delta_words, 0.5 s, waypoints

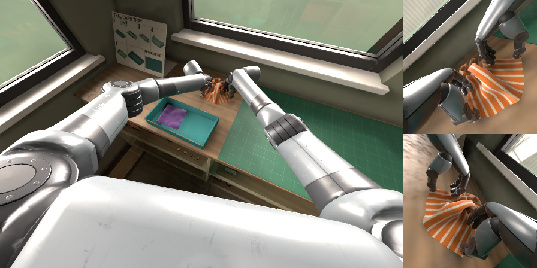R 165 585 624, -1 100 0, -35 0 94, 44, tips 16 16 123, 26 77 125, 6 77 125, -15 77 121. L 28 586 646, 1 100 0, -48 1 -88, 43, tips 16 -17 123, 26 -76 125, 6 -77 124, -15 -77 121. Base. Head 10 60. Camera 1421, 0 87 50, 100 0 0

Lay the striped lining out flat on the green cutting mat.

R down 15 away 1 tipaway 0 close 1t500500500i500500500m500500500r500500500 L down 12 tipaway 0 open 1t500501500i500500500m500500500r500500500 B500500500 E499500
